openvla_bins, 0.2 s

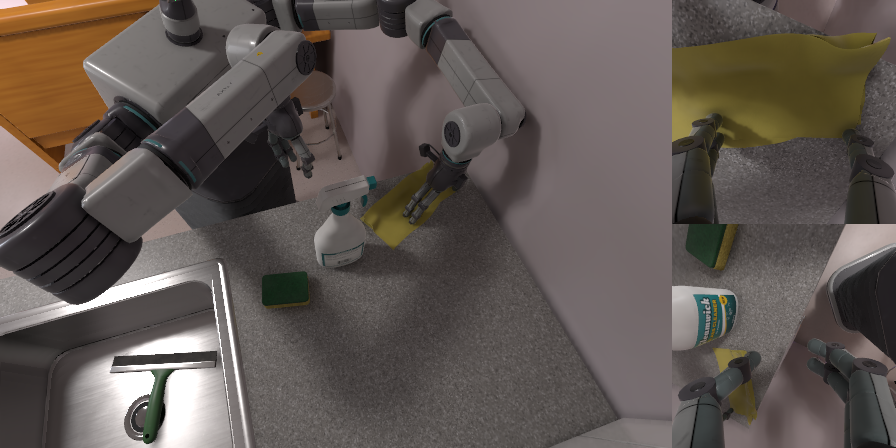R -82 -126 703, 18 62 76, -65 -51 57, 51, tips 0 -34 145, 12 34 147, -12 33 147. L 235 -56 793, -1 48 88, 82 -50 28, 126, tips 0 74 146, 12 -74 147, -12 -75 146. Camera 1602, -1 -47 -88

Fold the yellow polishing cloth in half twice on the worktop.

128 128 128 128 128 128 102 128 128 128 128 128 128 128 128 128 129 127 129 128 127 126 255 128 128 128 128 128 128 128 128 128
